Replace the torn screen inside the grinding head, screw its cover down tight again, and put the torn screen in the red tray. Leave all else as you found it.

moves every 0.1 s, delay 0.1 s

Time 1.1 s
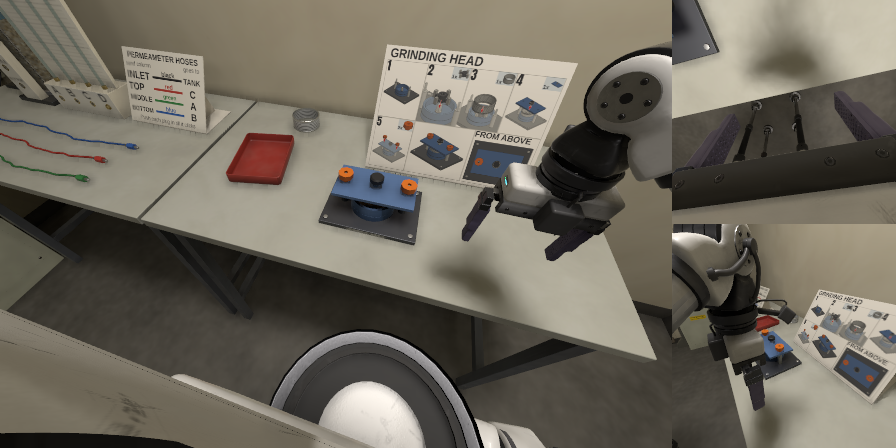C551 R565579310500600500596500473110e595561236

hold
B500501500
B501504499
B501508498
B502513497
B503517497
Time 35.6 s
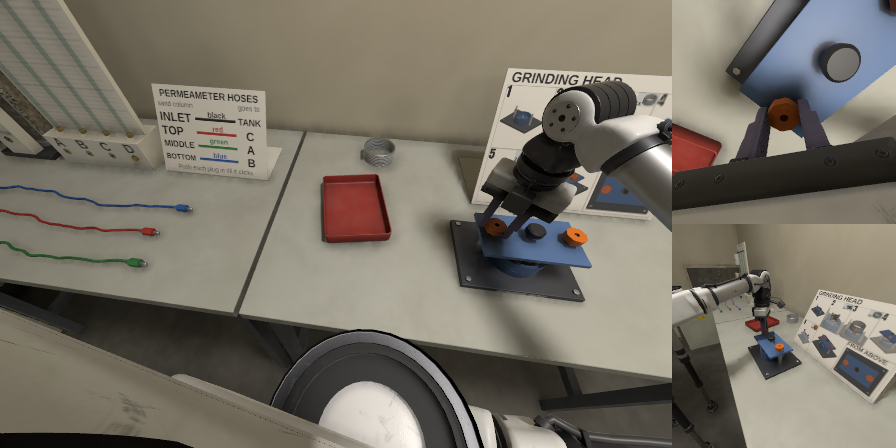C551 R575595331500600501582500443033e594552244

R500499500500441500500e499496499
R500499500500441500500e500500500
R500500500500442500500e501505503
R500499500500441500500e500500500
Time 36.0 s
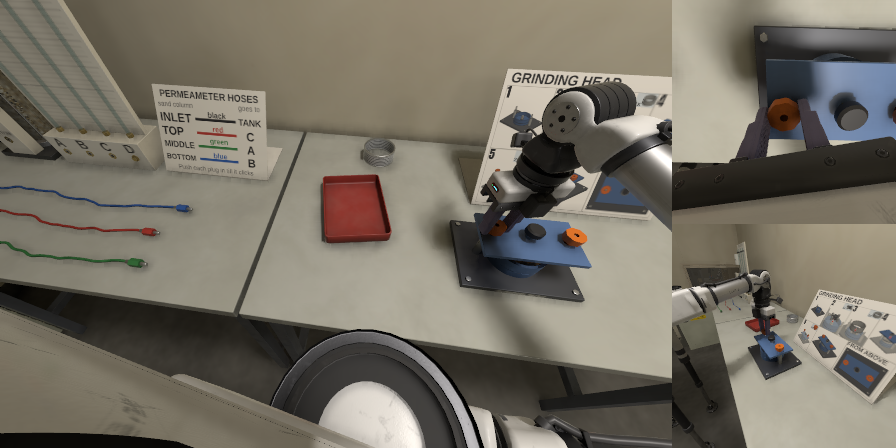C551 R576595331500600500597500524033e594552244

R500499500500441500500e500499499
R500499500500441500500e500499499
R500499500500442500500e499497500
R500499500500442500500e500501502
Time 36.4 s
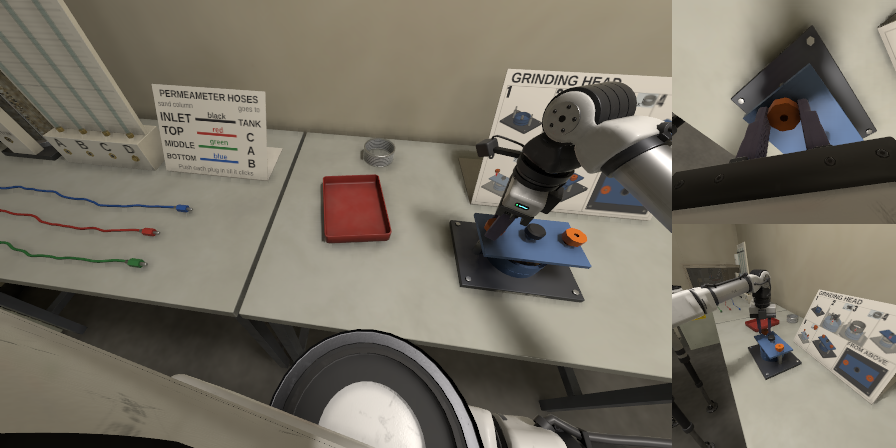C551 R576595331499600500546500589033e594552244

R500499500500441500500e499496500
R500498500500441500500e500498500
R501497500500441500500e500500501
R501496500500441500500e499496500
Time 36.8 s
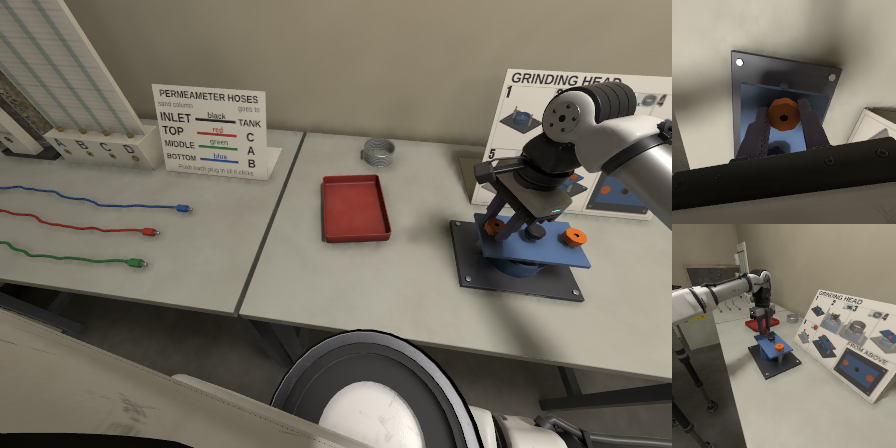C551 R576595331499600500463500593033e594552244

R501495500500443500500e500499501
R500497500500451500500e502507502
R499499501500462500500
R499499500500478500500
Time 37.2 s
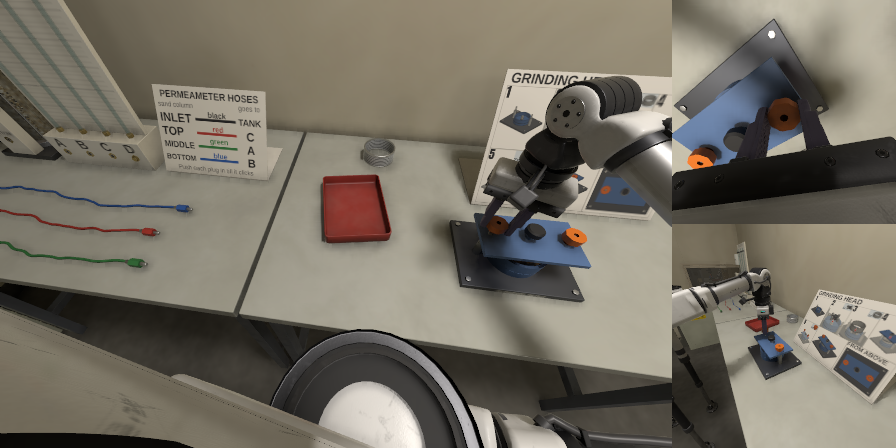C551 R576594332500600499409500542033e595552245

hold
R500500500
hold
R500499500
R500494501e499494499
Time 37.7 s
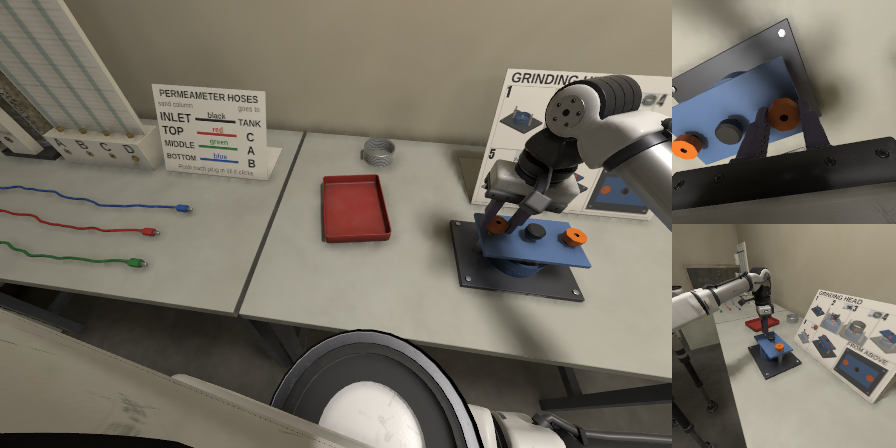C551 R576593332500600499405500530033e595555245

R500488501500502500500e496481497
R498480501500512500500e492468497
R495476502500523500500e491468499
R484483504500532500500e493477505
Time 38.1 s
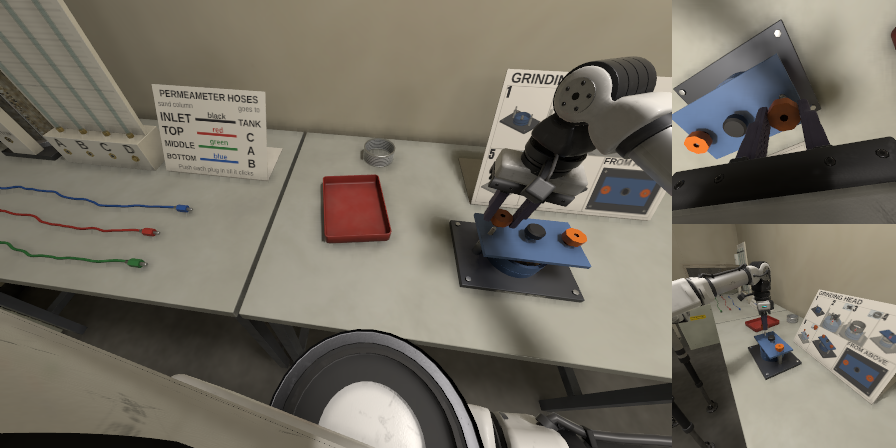C551 R575587332500600499409500541033e593547245

R472493507500539500500e495483510
R463499510500547500500e493478514
R459503511500552500500e492477516
R461513510500554500500e499496521
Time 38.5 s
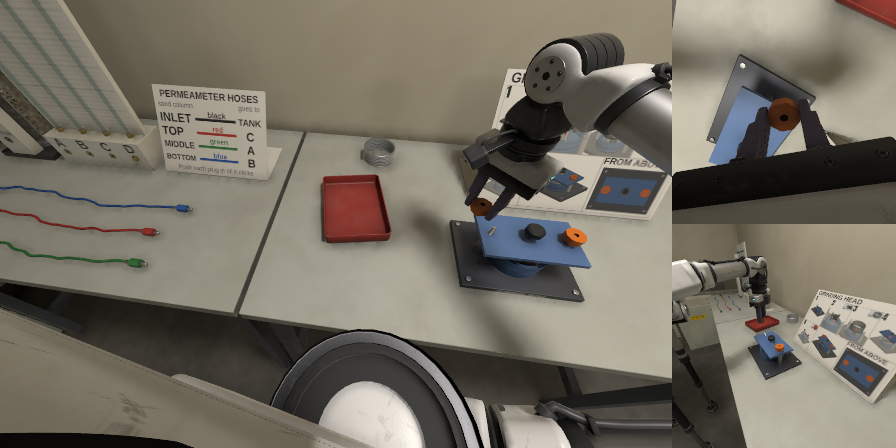C551 R561585335500600500457500590033e589535250

R468524509500554500500e504508520
R481536505500554501500e507517513
R492543500501555500500e509524505
R498545498501554500500e508525502
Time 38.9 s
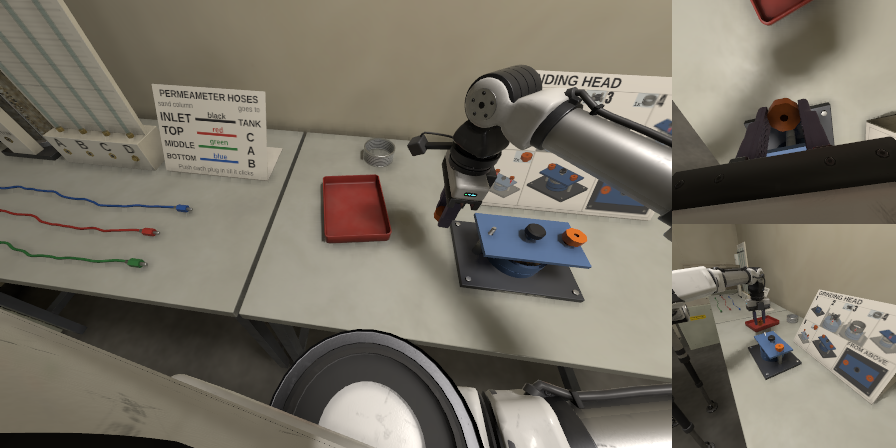C551 R552596337500600500524501597033e591538256

R499542499500550500500e505515502
R499534500500537500500e502506502
R499524500500523500500
R500516500500511500500
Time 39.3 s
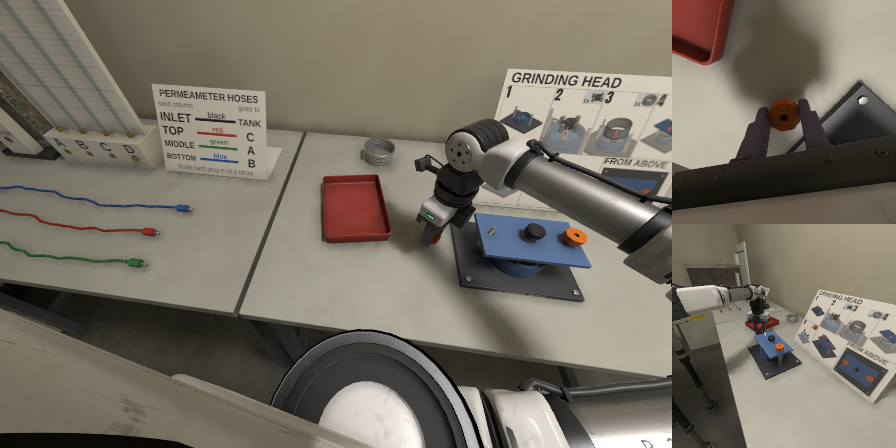C551 R551612336500600500577500564033e593545257

R500510500500504500500
R500505500
hold
hold
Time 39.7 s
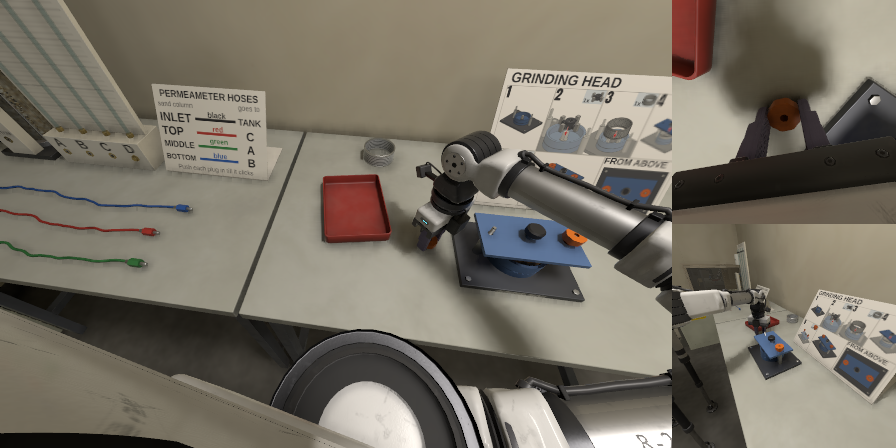C551 R551616336500600500581500559033e593547258

R500500500
hold
R500500500500500500515
hold
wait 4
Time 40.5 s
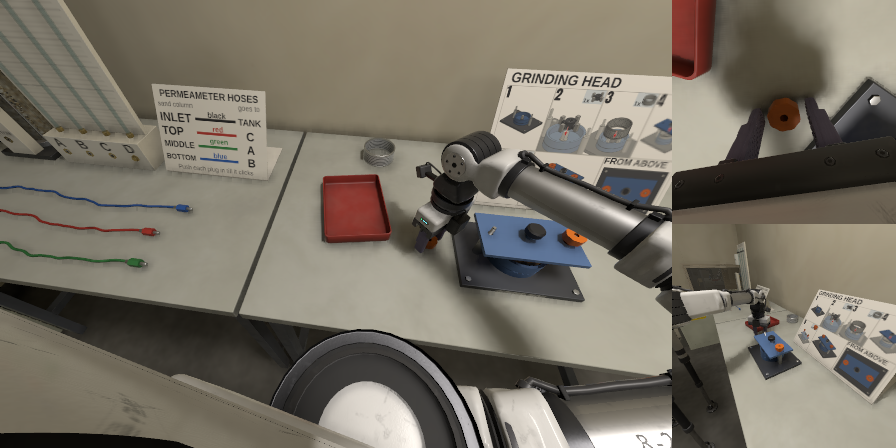C551 R551616336500600500581500559048e593547258

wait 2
R500494499
R500486499500502500500
R500473500500514500500e495482496
R500462501500529500500e495483496
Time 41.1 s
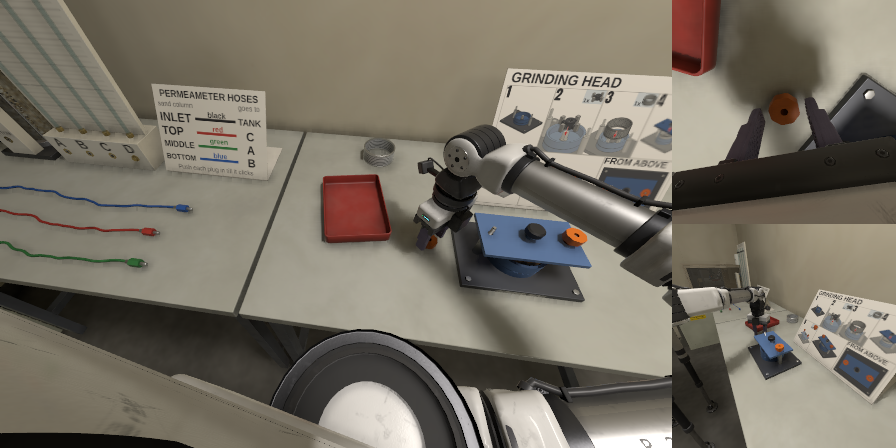C551 R551612336500600500582500557048e593546257

R500454500500543500500e496488497
R501452499500551500505e497492497
R509455499500554500500e498493495
R520462498500554500500e497492490
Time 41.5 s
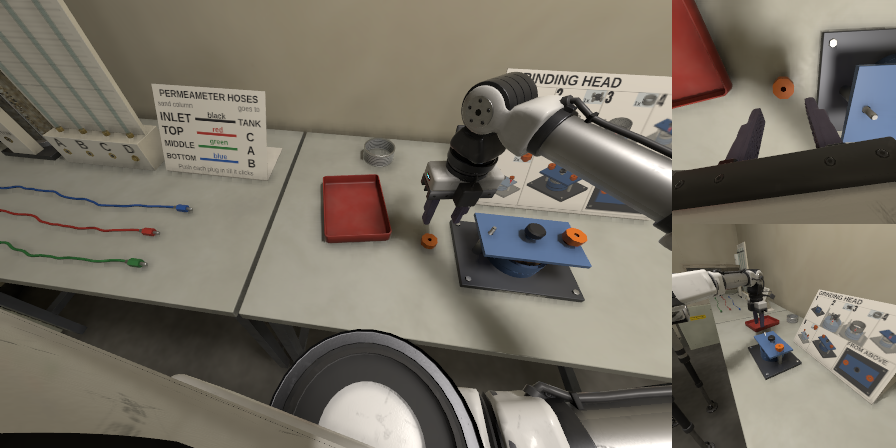C551 R551593336500600501600500497048e591540255

R533475495500554501500e495488482
R543486492500555501500e499499478
R548494491500556500497e500503480
R548500492500556500500e496496482
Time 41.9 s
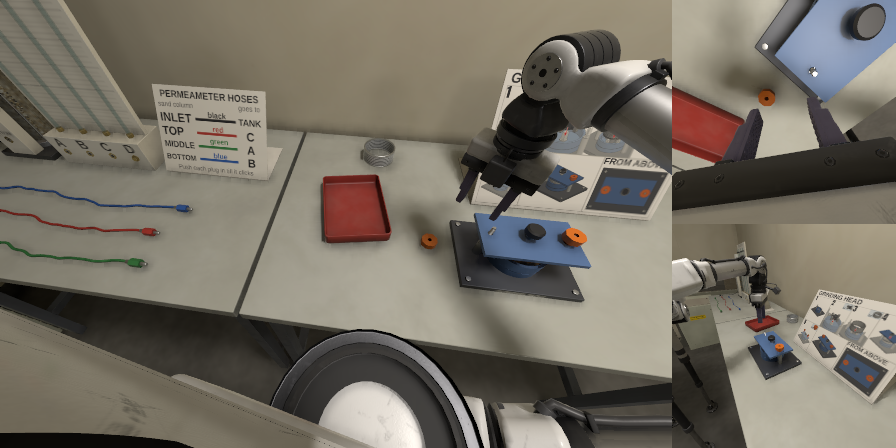C551 R566583334500600501567501426053e590537249

R548500492500556499507e497497485
R548499491500556499500e499501488
R549500490500555500500
R550501491500555500500
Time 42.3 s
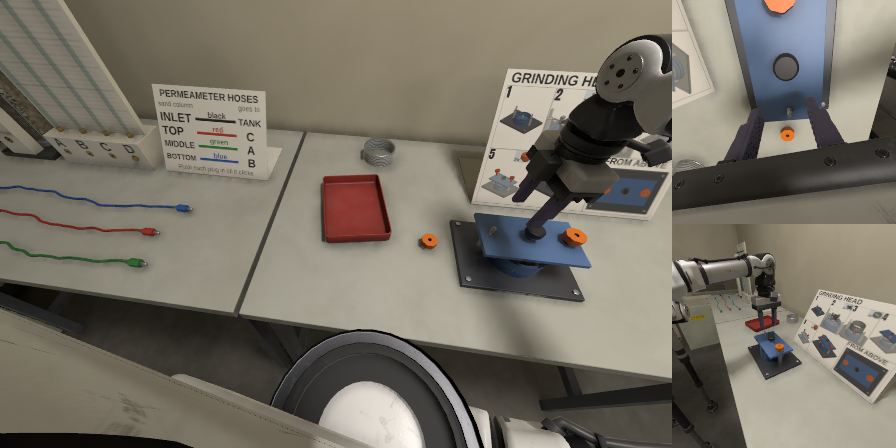C551 R586583331500600500492500400050e590537242

R549499492500554499500e500502497
R545499493500552499500e502504500
R535501494500542500500
R524504495500531500500
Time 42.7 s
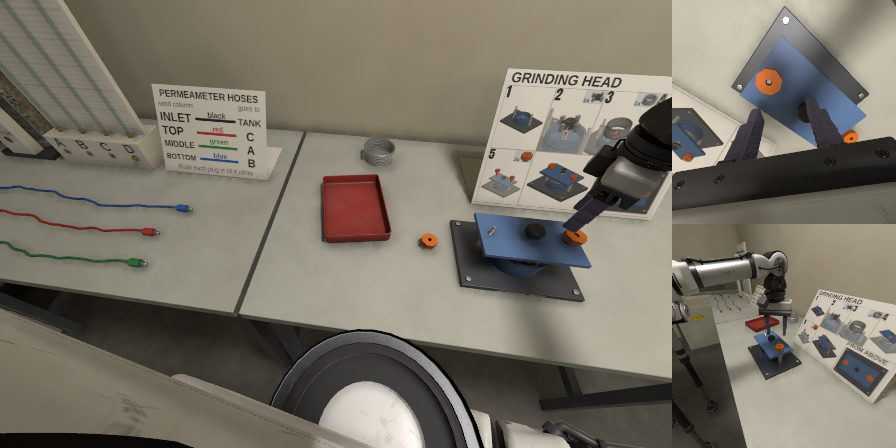C551 R606583329500600500425500434050e589538240

R512509497500522499500
R504512499500516499500
R500509500500509500500
hold
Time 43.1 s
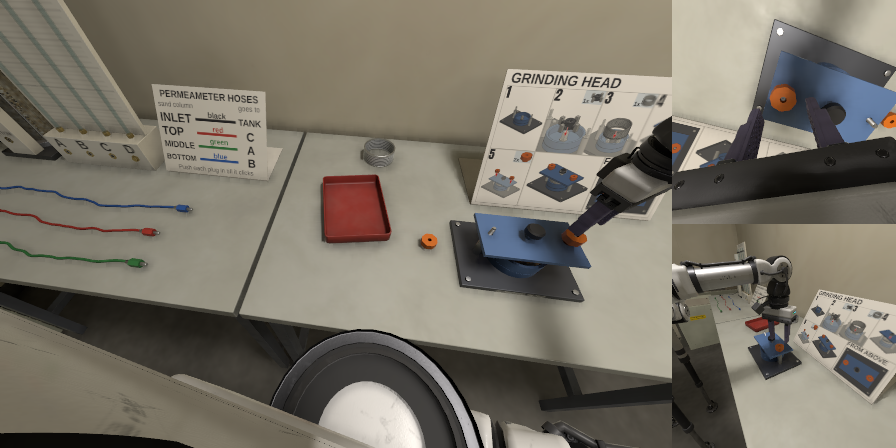C551 R611587328500600500408500460050e590538240

hold
hold
R500504500
R500509500500501500500
R500516500e501504498
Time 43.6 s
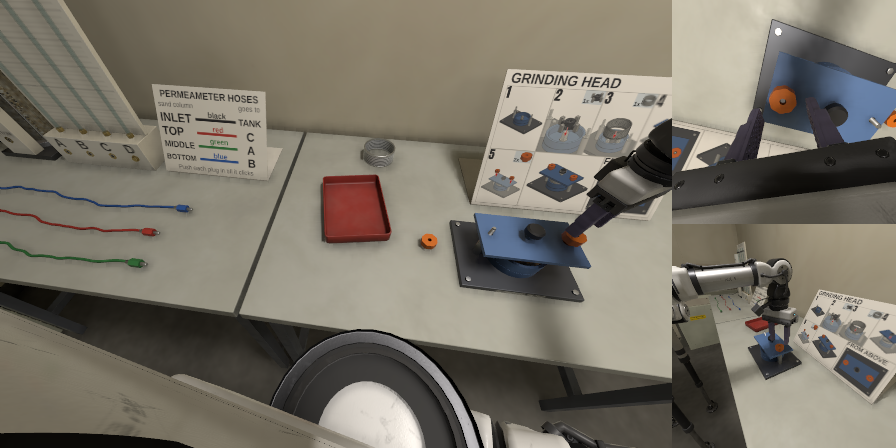C551 R611588328500600500408500461050e590539240

R501519500500502500500e501504498
R501517499
R501512499
hold
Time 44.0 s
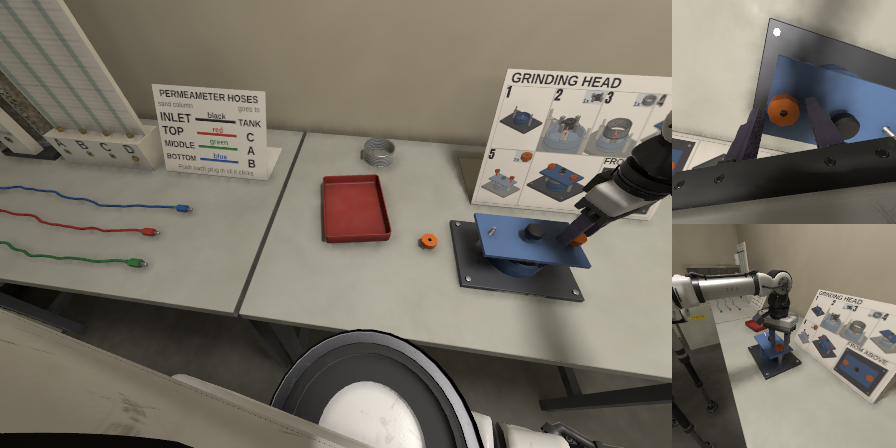C551 R611595328500600500407500463050e591541239

R500502500
hold
R500500500500500500460
R500500500500500500460
R500500500500500500460
hold
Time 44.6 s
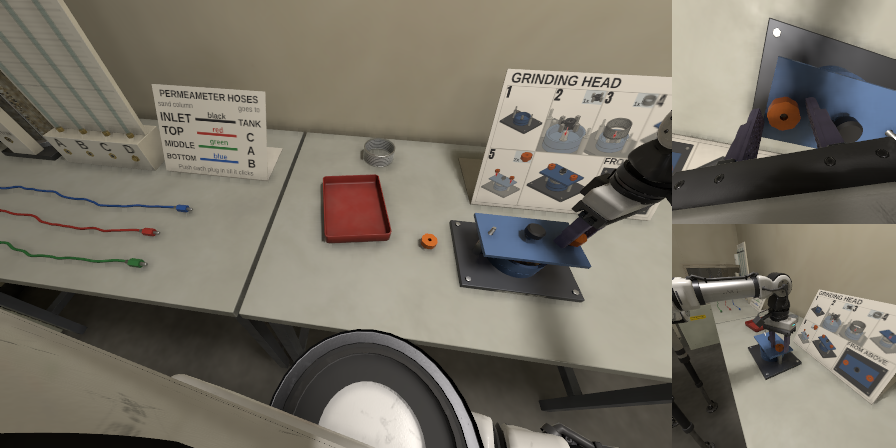C551 R611596328500600500407500463050e591541239

R500500500500500500460
hold
hold
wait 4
R500500500500486500500
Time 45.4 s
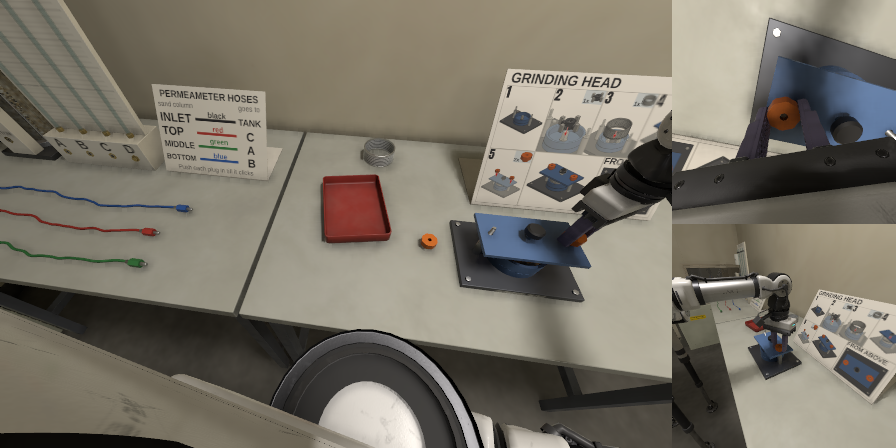C551 R611596328500600500407500463033e591541239

R500500499500470500500
R500500499500456500500e503510499
R500500499500447500500
R500500500500443500500e503511500
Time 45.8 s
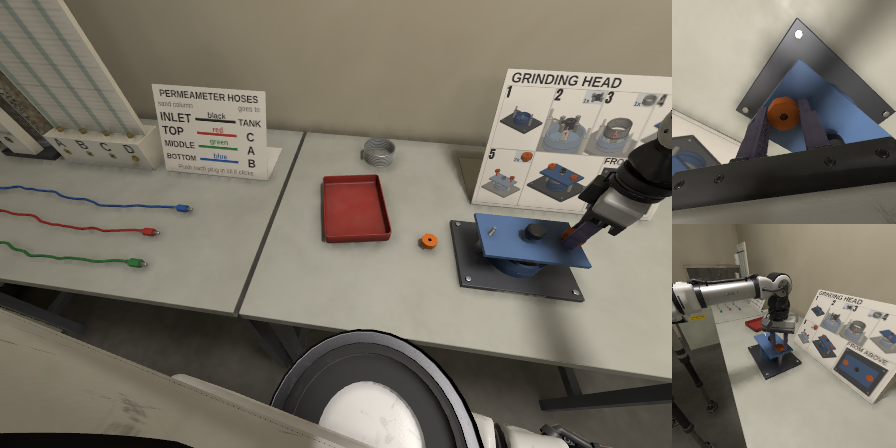C551 R611596327500600500443500418033e592546239

R501500500500442500500
R501500500500441500500e503511500
R501500500500441500500
R500500500500441500500e502510499
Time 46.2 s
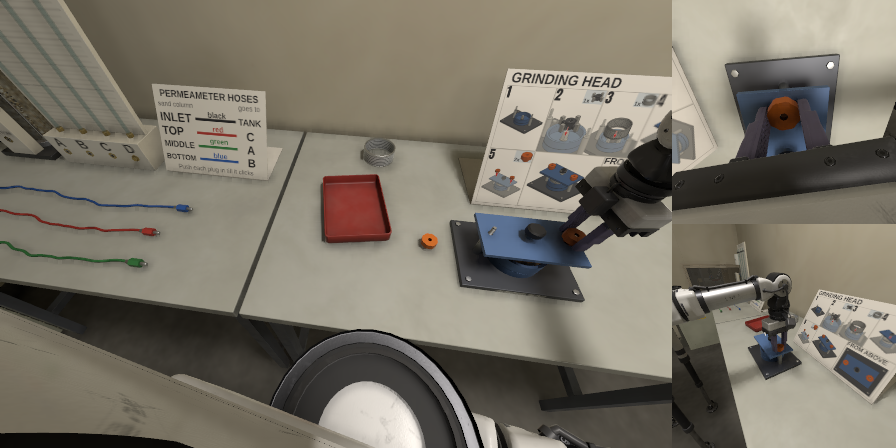C551 R611596327500600500514500401033e593549239

R500500500500442500500
R500500500500442500500e502510500
R500500500500441500500e502508501
R500500500500441500500
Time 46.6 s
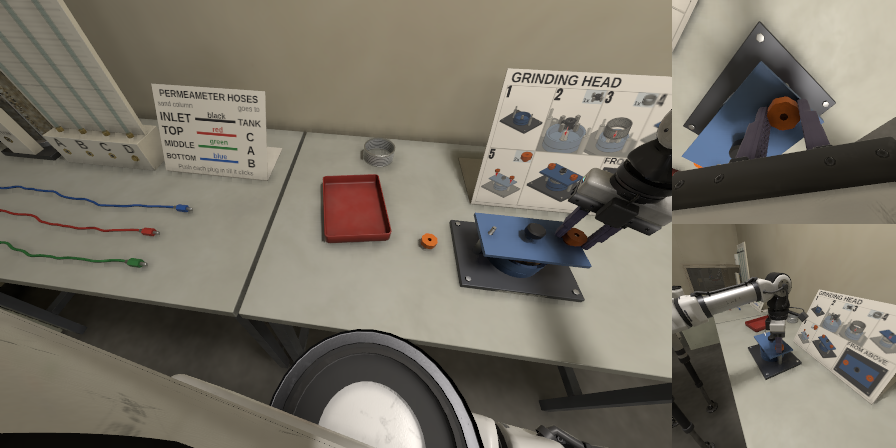C551 R611596326500600500583500445033e594554240

R500500500500441500500e499496499
R500500501500441500500e498492499
R500500501500442500500e500499501
R500500501500442500500e501506500
